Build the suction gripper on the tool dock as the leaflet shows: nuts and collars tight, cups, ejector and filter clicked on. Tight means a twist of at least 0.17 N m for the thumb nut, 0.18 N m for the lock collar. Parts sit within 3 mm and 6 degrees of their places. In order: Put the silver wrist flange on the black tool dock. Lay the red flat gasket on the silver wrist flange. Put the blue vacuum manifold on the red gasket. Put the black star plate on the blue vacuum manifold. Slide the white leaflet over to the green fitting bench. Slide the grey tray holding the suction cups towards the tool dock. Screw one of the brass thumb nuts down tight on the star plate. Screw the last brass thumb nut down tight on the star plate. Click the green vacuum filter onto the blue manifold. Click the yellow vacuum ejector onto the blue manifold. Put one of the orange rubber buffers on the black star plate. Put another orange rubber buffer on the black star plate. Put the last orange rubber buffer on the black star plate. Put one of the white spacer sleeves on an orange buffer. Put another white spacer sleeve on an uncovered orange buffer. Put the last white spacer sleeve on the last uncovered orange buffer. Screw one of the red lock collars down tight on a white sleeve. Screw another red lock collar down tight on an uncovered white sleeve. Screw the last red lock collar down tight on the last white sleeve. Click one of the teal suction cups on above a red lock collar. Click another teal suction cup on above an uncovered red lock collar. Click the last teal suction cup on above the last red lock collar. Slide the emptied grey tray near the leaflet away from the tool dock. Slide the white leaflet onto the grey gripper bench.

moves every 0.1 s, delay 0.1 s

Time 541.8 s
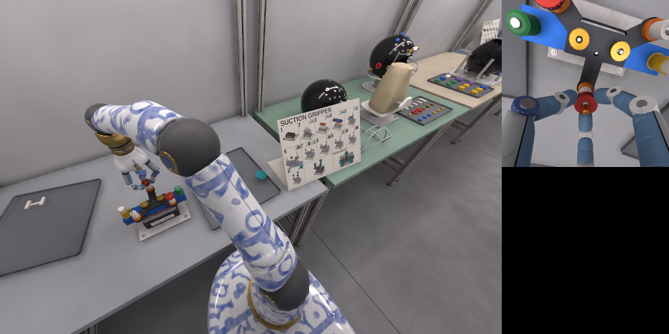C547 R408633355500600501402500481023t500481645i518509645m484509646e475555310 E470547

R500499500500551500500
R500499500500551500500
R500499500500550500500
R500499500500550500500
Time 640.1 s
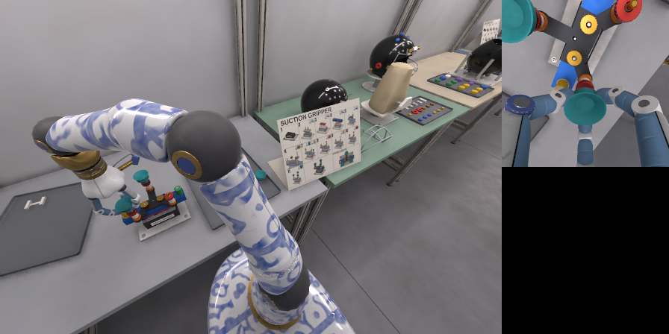C547 R407624326498600500544500410029t500477645i519511645m481511646e484546301 E470547

hold
R501500500
hold
R500500501t500507498i489494495m512494494
Rt500511496i485491492m517491491
R500501501i484491492
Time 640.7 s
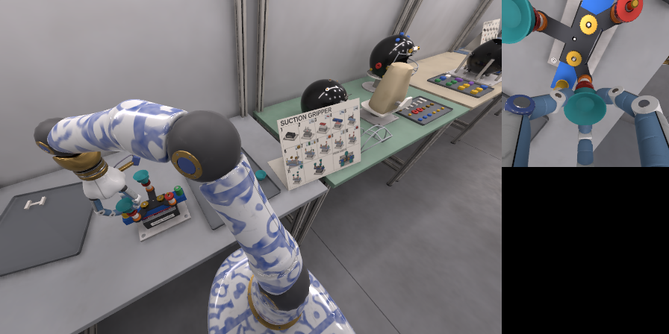C547 R407625326498600500544500410029t500477645i519511645m481511646e484546301 E470547

Rm517490491
R500502501
R500503501
R500503500
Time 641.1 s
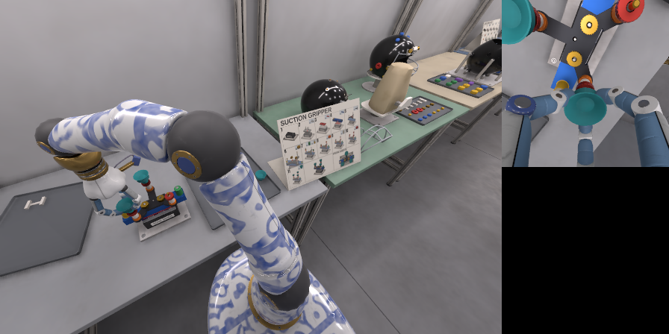C547 R407625326498600500544500410028t500478645i519511645m482511645e484547301 E470547

R500503500
R500504501
hold
R500505502
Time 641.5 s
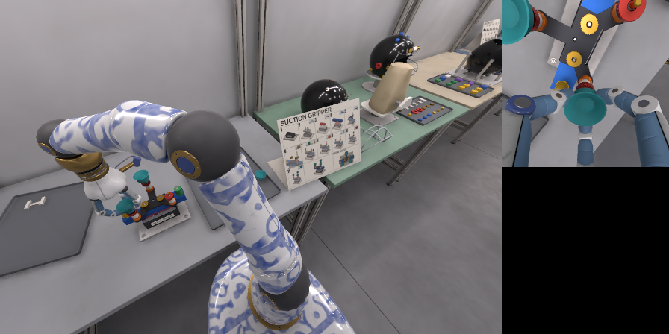C547 R407626326498600500544500410027t500477645i519511645m482511645e483547301 E470547

R500506502
hold
R500507501
hold
Rt500511495i484491492m516491492
hold
R500506502
R500504502
R500502501
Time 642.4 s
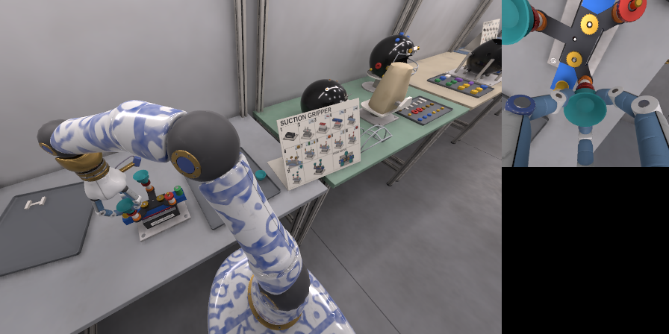C547 R406626326498600499544500410027t500478645i518511645m482511645e483547302 E470547

R500500501
R500498501
R501496501
R501495501
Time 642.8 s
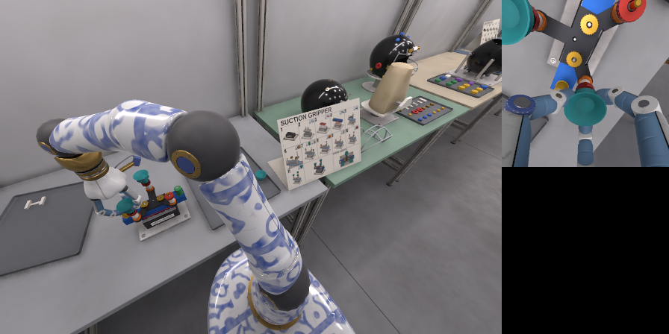C547 R407625326499600499544500410027t500478645i519511645m482511645e484547301 E470547

hold
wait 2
R500498500
R500500499
hold
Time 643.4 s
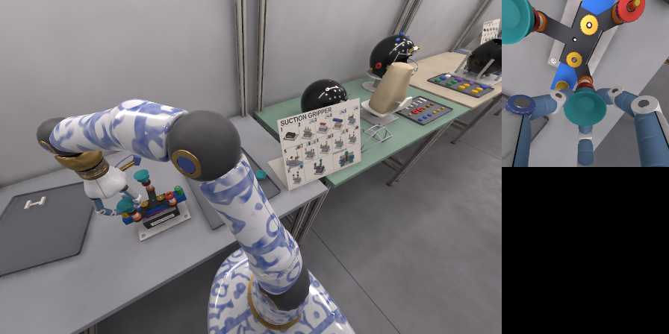C547 R407625326498600499544500410028t500477645i519511645m482511645e484547301 E470547

R500500500t500508497i488493494m512493494
Rt500503499i496498498m504498498
Rt500499500i501500500m499500500
Rt500499500i501501500m499501500
Rt500498500i502501500m499501500
R500500500t500498500i502501500m499501500
Rt500494500i506503500m494503500
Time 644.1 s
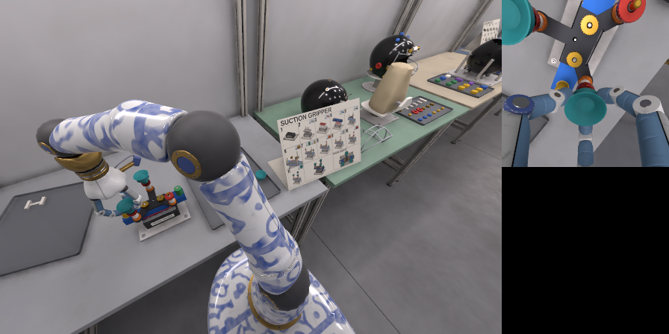C547 R407625326498600500544500410032t500475645i521512645m480512645e484547301 E470547

Rt500489501i510506501m488506501
Rm488506501
Ri506504501m493504501
hold
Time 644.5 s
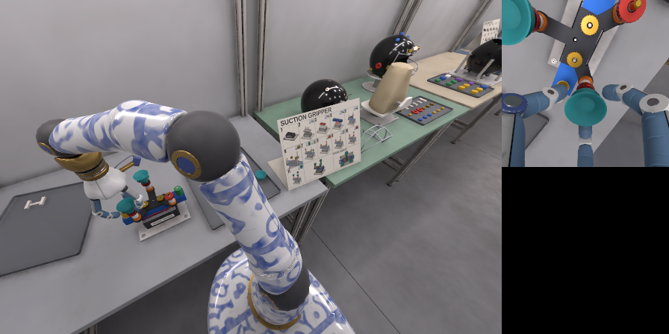C547 R407625326498600500544501410052t500466646i529517646m470517646e484547301 E470547

Ri502501500
Rt500499500
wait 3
R501489501
R504480502500502500500
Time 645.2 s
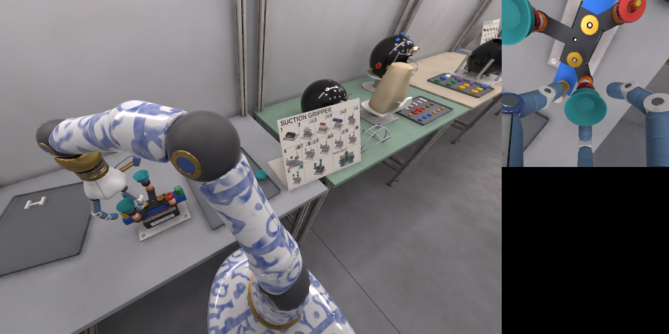C547 R407625326498600500544501410058t500463646i532519646m468518646e484547301 E470547

R516480508500509500500
R529486515500517500500
R536492520499522500500
R537498521499524499500
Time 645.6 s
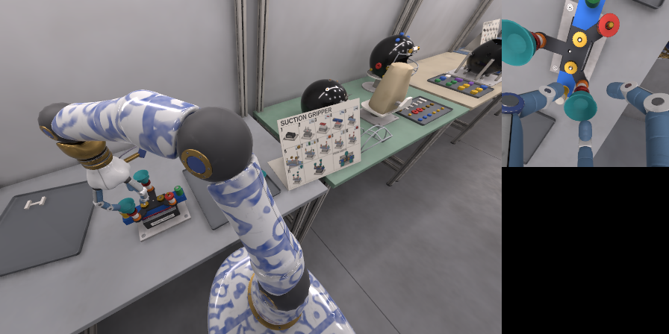C547 R413618330498600500531501405058t500463646i532519646m468518646e489544299 E470547

R536502521500525499500
R537502521500525499500
R537502521500525499500
R535502521500525499500
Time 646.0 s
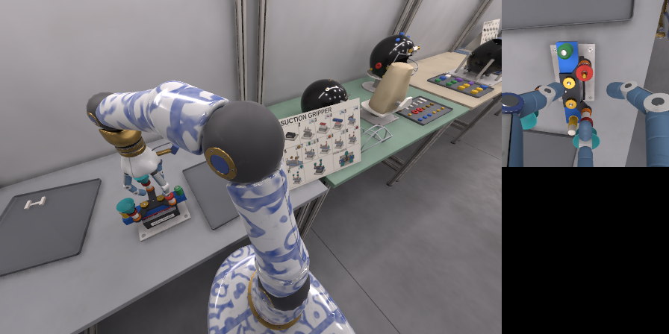C547 R430618339498600500494500400058t500463646i532519646m468519646e498540295 E470547

R535503521500525499500
R535505521500525500500
R535506520500525500500
R535506519500524499500
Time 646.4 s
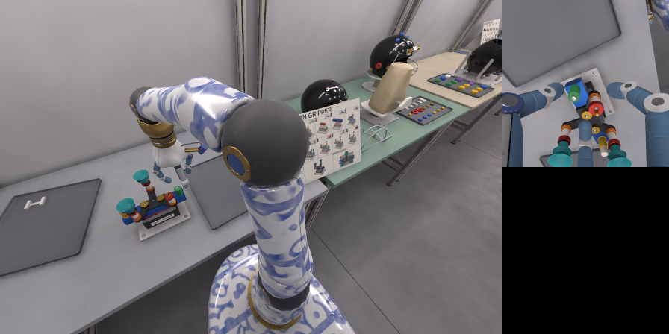C547 R446620348498600501456500410058t500463646i532519646m468519646e504539293 E470547

R535505520500525499500
R535505520500525499500
R535506520500525499500
R535507520500525499500
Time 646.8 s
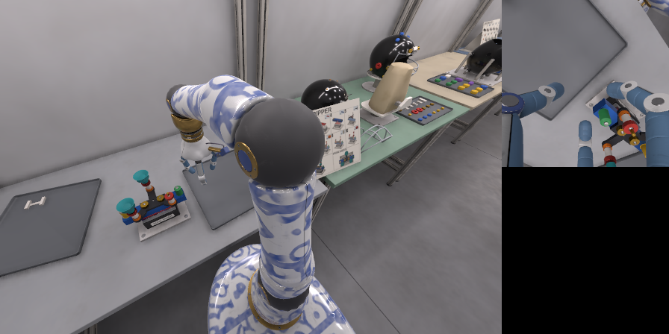C547 R463622358499600501423500436058t500463646i532519646m468519646e508538293 E470547

R534507521500525499500
R534508521501525500500
R534509520501524500500
R535509520500525499500
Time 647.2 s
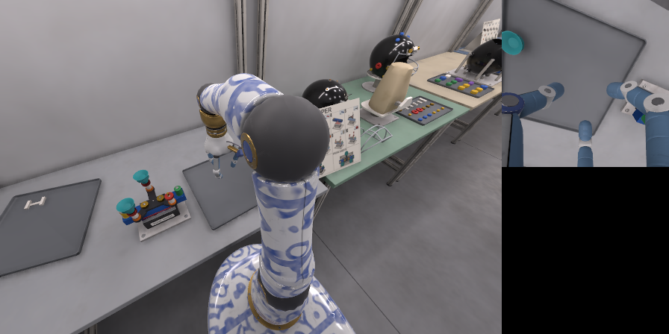C547 R477625366499600501406500465058t500463646i532519646m468519646e509538295 E470547

R534511521500525499500
R534513522500525499500
R534515521501525500500
R533518521501524500500
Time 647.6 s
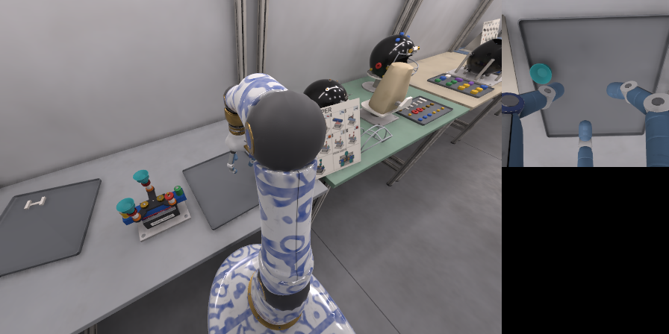C547 R492630375500600501400500502058t500463646i532519646m468519646e509540300 E470547

R532523519500523499500
R528528517500521499500
R522534514501517500500
R517536510501512500500
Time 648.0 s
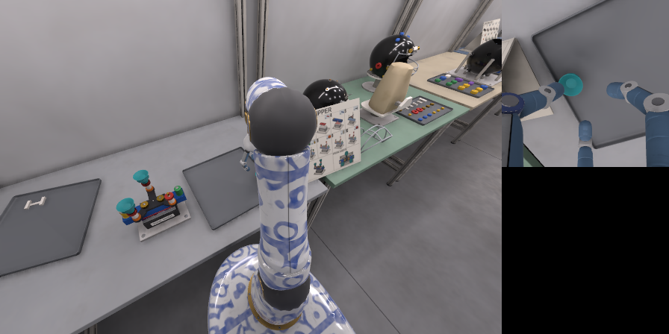C547 R506641383501600500407501537058t500463646i532519646m468519646e509543310 E470547

R510530505501507500500
R505520502501504500500
R502509500
R501503500
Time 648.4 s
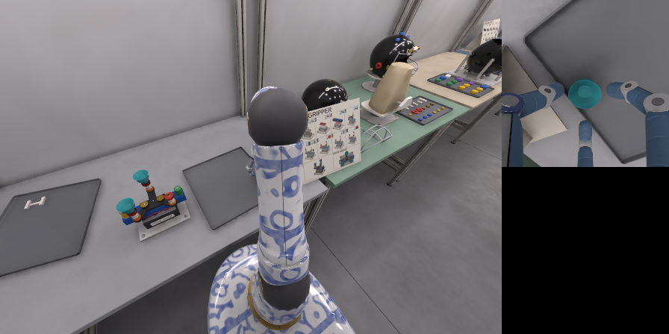C547 R511653386500600501413500549058t500463646i532519646m468519646e509546317 E470547

hold
hold
R499502501
R499505501
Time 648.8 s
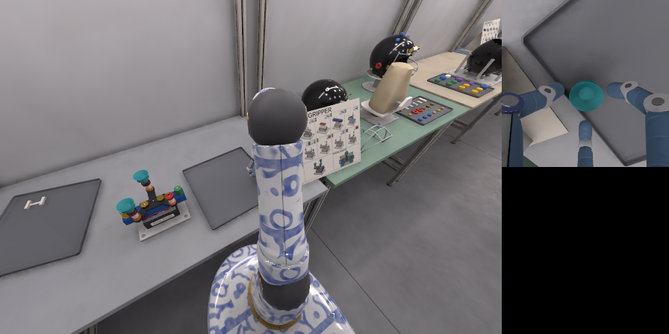C547 R511654386501600501413500549058t500463646i532519646m468519646e509547317 E470547

R500508502
R500510501i499500500m501500500
R500511501t500504499i495497499m505497499
R500511500t500502500i498499500m502499500
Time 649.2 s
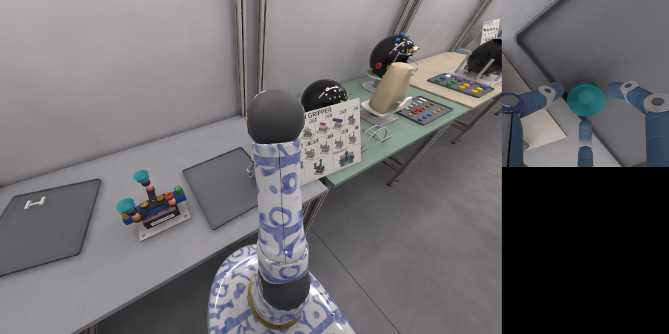C547 R511658386501600501413500549058t500463646i532519646m468519646e509548320 E470547

R500508499t500502500i498498500m502498500
R499505499t500507499i492495498m509495498
Rt500500501i499499500m501499500
R500501500t500506499i492496498m508496498
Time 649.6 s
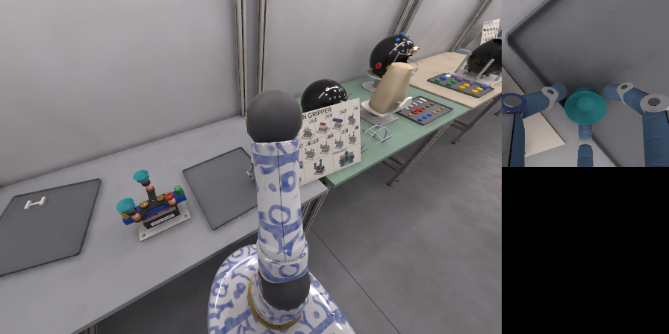C547 R511661386501600501413500549045t500468646i526515645m474515646e509549321 E470547

Rt500498501i503502501m496502501
Ri503502501m497502501
Rt500501501i501500502m500500502
Rt500505500i497498501m503498501
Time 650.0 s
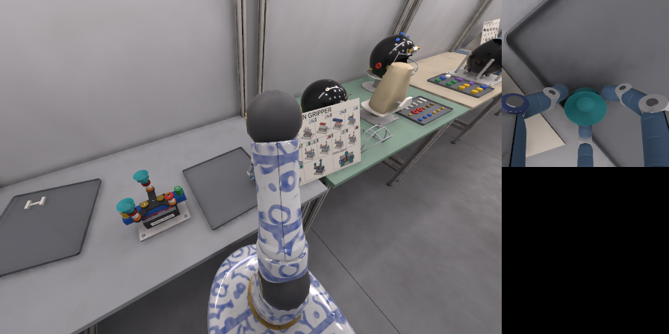C547 R511662386501600501413500549047t500468647i527516646m473516646e509549321 E470547

hold
Rt500505500i495497500m505497500
Rt500503499i496498498m505497498
Rt500502500i498499500m502499500
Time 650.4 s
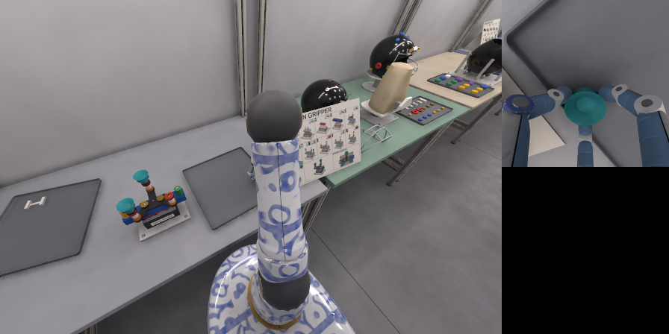C547 R511662386501600501413500549036t500474647i523513647m478513647e509549321 E470547

Rt500502499i497498499m503498499
Rt500505499i493496498m507496498
Rm507496497
Rt500505498i493496497m507496497
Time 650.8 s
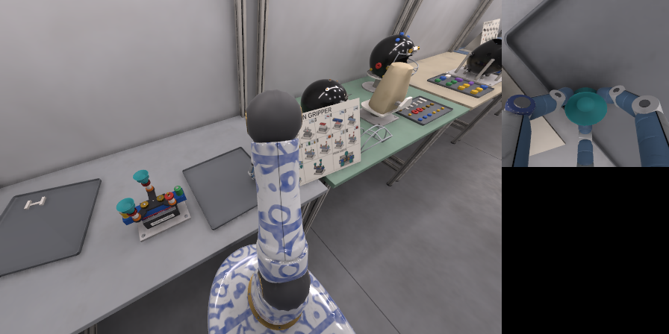C547 R511662386501600501413500549031t500476646i520511646m480511646e509549321 E470547

Rt500506498i492496497m508495497
Rt500504499i495497498m506497498
R500499500t500503499m505497498
Rt500502499i496498498m504498498
R500498500i497499499m503498499
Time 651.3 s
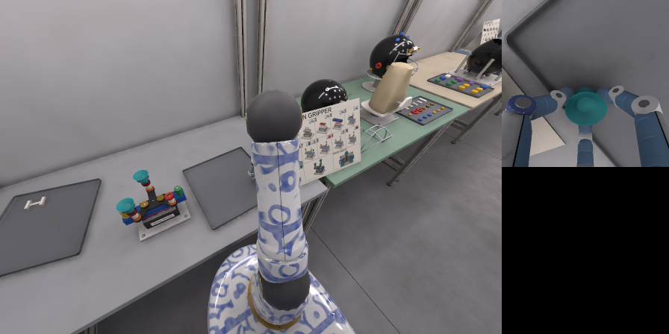C547 R511661386501600501413500549030t500477646i520511646m480511646e509549321 E470547

R500497500t500501500i498499499m502499499
R500496500t500502500i496498499m504498499
R500494500t500503499i495497498m505497498
R500486500
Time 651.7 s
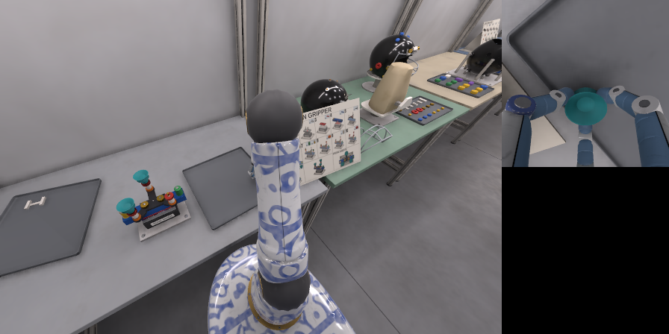C547 R511660386501600501413500549031t500476646i520512646m480512646e509548320 E470547

R499477500t500502499i497498499m504498498
R496469497500496500500i498499499m503498499
R492464494500491499500t500501500
R486464490499485499500t500502500i497499499
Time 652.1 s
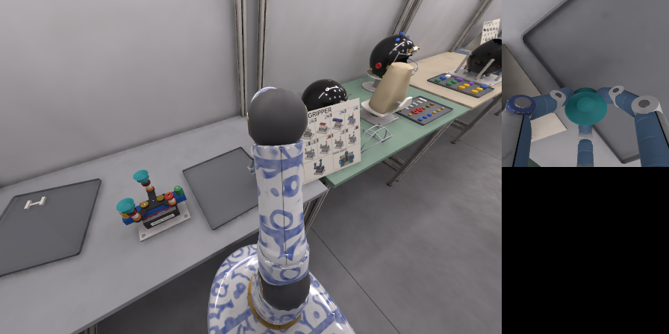C547 R510651386500600501412500547031t500476646i520511646m480511646e509546316 E470547

R481468488499481500500t500503499m504497498
R477474487500478500500i496498499m504498498
R475479485500476500500t500502499i497498499m503498499
R476483485499476500500t500501499i498499499
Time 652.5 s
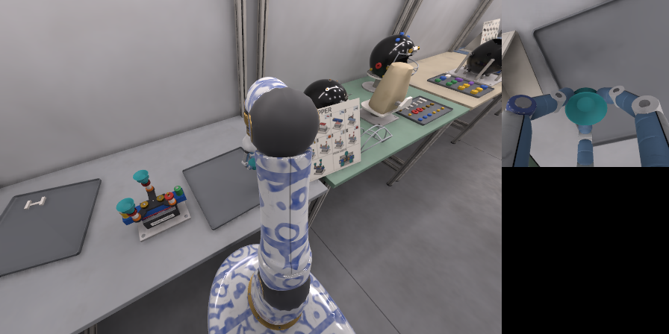C547 R502637381501600502402500521030t500477646i520512646m480512646e510541306 E470547

R477485486499476500500t500501500m502498499
R476488485499475501500m503498499
R476490484499475501500t500503499i495497498m505497498
R477490484500475500500t500504499
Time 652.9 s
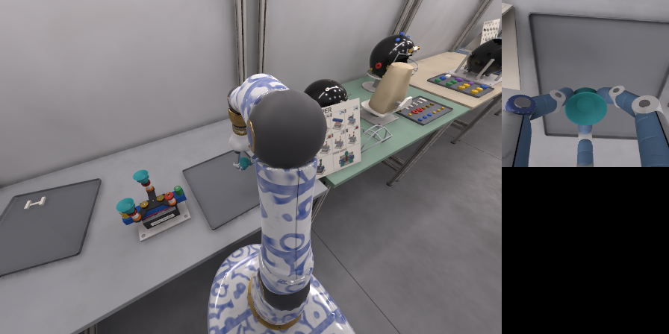C547 R492630375500600501401500484031t500476646i520512646m480511646e510539300 E470547

R476491484500476500500t500503499i496498499
R475492485500476500500m504498498
R476493487499476500500t500502499i497498499
R475493487499475500500t500501499i498499499m503499499
